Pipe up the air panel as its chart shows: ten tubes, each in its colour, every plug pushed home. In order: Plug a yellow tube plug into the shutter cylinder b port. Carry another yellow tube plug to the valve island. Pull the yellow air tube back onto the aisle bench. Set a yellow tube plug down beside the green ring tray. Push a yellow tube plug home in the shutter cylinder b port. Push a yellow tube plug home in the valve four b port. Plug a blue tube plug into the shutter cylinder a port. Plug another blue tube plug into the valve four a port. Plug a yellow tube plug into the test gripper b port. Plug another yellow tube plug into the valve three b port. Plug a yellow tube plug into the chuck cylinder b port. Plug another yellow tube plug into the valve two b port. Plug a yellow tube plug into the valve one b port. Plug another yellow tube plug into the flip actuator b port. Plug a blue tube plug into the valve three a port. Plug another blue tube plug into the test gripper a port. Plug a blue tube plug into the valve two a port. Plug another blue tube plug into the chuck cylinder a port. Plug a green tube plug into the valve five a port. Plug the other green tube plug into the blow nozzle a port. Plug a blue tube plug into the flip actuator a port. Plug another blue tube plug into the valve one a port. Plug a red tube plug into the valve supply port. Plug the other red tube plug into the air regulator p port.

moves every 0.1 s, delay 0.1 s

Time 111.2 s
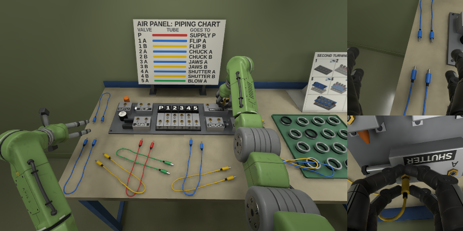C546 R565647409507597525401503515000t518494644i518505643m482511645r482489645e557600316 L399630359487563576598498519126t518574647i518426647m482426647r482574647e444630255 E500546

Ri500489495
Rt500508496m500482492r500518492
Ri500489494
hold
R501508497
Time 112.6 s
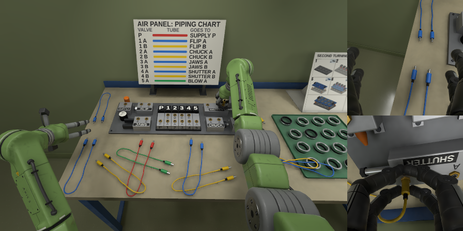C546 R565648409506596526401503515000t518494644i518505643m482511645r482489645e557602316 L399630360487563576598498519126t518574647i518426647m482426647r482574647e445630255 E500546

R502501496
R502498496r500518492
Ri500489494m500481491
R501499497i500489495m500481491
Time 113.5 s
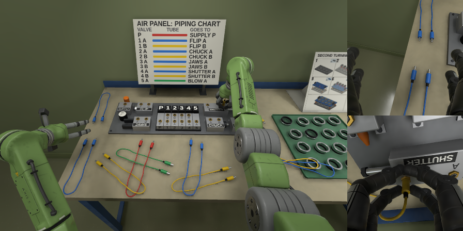C546 R565647408506597524401503515000t518494644i518505643m482512646r482489645e557600315 L399630359487563576598498519126t518574647i518426647m482426647r482574647e444630254 E500546

Rt500506497i500491496m500483493r500516493
Ri500492496m500484493r500515493
Rt500505497r500514493
Rt500505498i500493497m500485494r500513494
Rt500504498i500495498m500487494r500511495
R501498498t500502499i500497499m500489496r500509496
R501500498i500498499m500490496r500508496
Rt500499500i500501500m500493497r500505498
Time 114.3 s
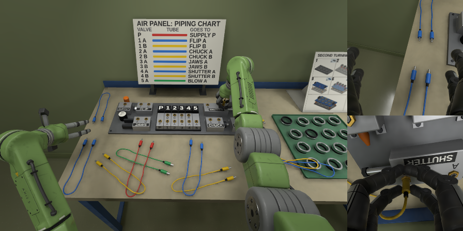C546 R565647408506597524401503515000t518493644i518505644m482513646r482489646e557600315 L399630359487563576598498519126t518574647i518426647m482426647r482574647e444630254 E500546

Rt500493501i500508502m500500499r500498500
Rt500489502i500512503m500505500r500493501
Rm500506501r500493501
Ri500507501
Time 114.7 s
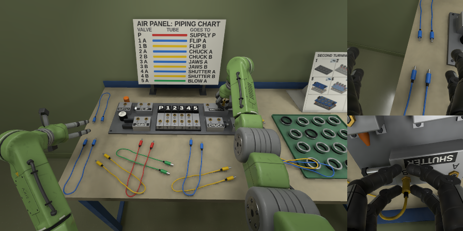C546 R565647408506597524401503515009t518486646i518512645m482515646r482487646e557600315 L399630359487563576598498519126t518574647i518426647m482426647r482574647e444630254 E500546

Rm500502500
hold
hold
R500492495
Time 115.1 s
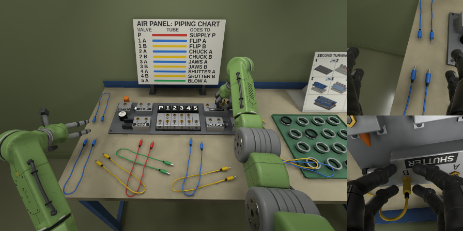C546 R565647408506597524401503515021t518482647i518519646m482519647r482482647e557600316 L399630359487563576598498519126t518574647i518426647m482426647r482574647e444630254 E500546

R500485490
R500477484501500500500
R499472479501502500500e499506490 Le500499501
R499469475504506501500
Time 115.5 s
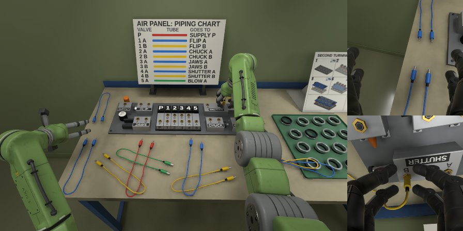C546 R565641403507597525401503515021t518482647i518519646m482519646r482482647e557601313 L399630359487563576598498519126t518574647i518426647m482426647r482574647e444630254 E500546

R499469473506510503500
R500472474507513504500
R500477478508514505500
R500483481507515505500
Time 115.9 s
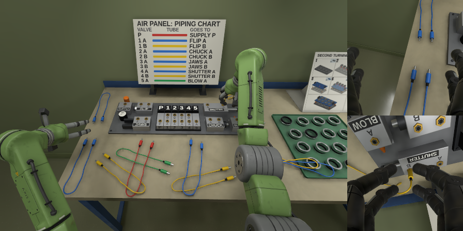C546 R565628394507594533405497530021t518482647i518519646m482519646r482482647e556606305 L399630359487563576598498519126t518574647i518426647m482426647r482574647e444630254 E500546

R500488483506515506500
R501491485506515507500
R502492487505515507500
R503492487505516507500
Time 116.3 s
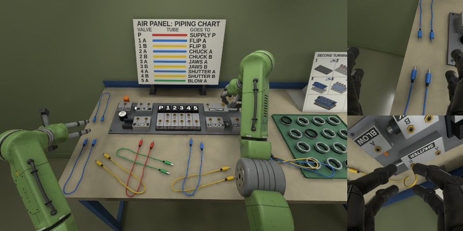C546 R565624388507591541414485549021t518482647i518519646m482519646r482482647e556610297 L399630359487563576598498519126t518574647i518426647m482426647r482574647e444630254 E500546

R504493488505515508500
R505494488505515508500
R505493489505515508500
R505494489505515508500
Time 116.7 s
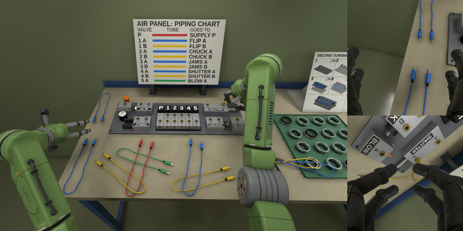C546 R566621384507588546429472565021t518482647i518519646m482519646r482482647e556612292 L399630359487563576598498519126t518574647i518426647m482426647r482574647e444630254 E500546

R506495490505514509500
R507495490505514509500
R508495490504514509500
R508495491504514510500
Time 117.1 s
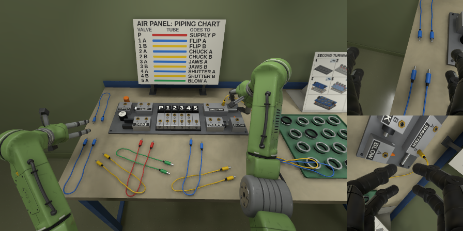C546 R569618380506586551449459575021t518482647i518519646m482519646r482482647e557614287 L399630359487563576598498519126t518574647i518426647m482426647r482574647e444630254 E500546

R508495491504514510500
R508496492504514510500
R509497492504514510500
R509497493504514510500e503505494 Le500499501
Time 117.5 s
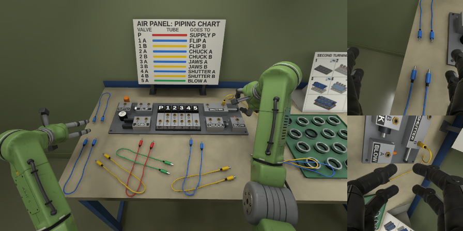C546 R572617377505583555472448581021t518482647i518519646m482519646r482482647e558614283 L399630359487563576598498519126t518574647i518426647m482426647r482574647e444630255 E500546

R510497493504514510500
R510497493504513510500
R510498493504513511500
R510498494504513511500
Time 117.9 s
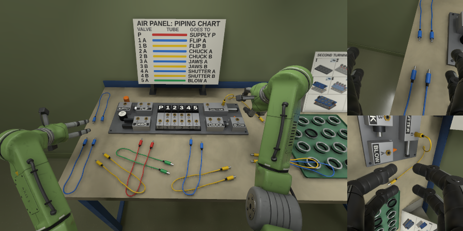C546 R576615375504581559496441581021t518482647i518519646m482519646r482482647e559616280 L399630359487563576598498519126t518574647i518426647m482426647r482574647e444629254 E500546

R510497494504513511500
R510498495503513511500
R510499495503513511500
R510499495504513511500
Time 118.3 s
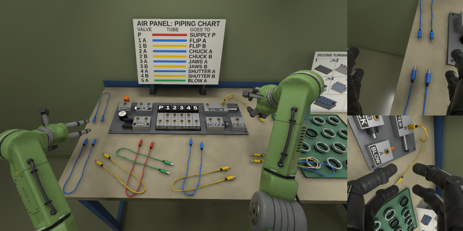C546 R580614374503578562521438576021t518482647i518519646m482519646r482482647e561616277 L399630360487563576598498519126t518574647i518426647m482426647r482574647e444629255 E500546

R510499495504513511500
R511500495504513512500
R511500496503513512500
R511500496503512512500
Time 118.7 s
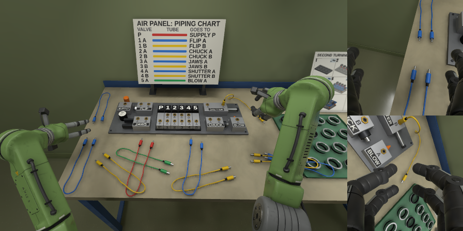C546 R585614372502575566545440566021t518482647i518519646m482519646r482482647e562617274 L399630360487563576598498519126t518574647i518426647m482426647r482574647e444629255 E500546

R511500497504512512500
R512501496504512512500
R512501496503512512500
R513501496503512513500
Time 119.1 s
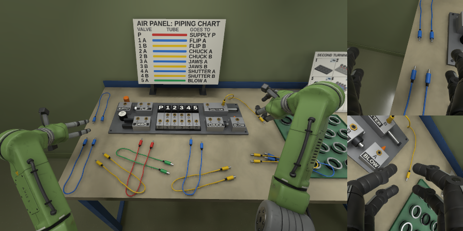C546 R590614371501572569566447554021t518482647i518519646m482519646r482482647e563618271 L399630360487563576598498519126t518574647i518426647m482426647r482574647e444629255 E500546

R513501496503512513500
R514502496503511513500
R514502497503511513500
R515503497503511513500
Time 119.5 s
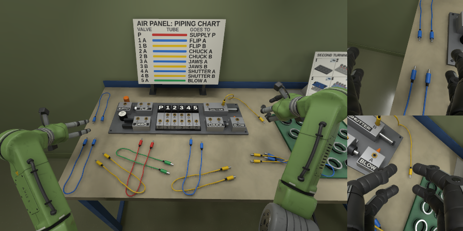C546 R595615370499569572583460539021t518482647i518519646m482519646r482482647e565617269 L399630360487563576598498519126t518574647i518426647m482426647r482574647e444629255 E500546

R515503497503512513500
R515503497503511513500
R515502497503511513500
R515503497502511513500
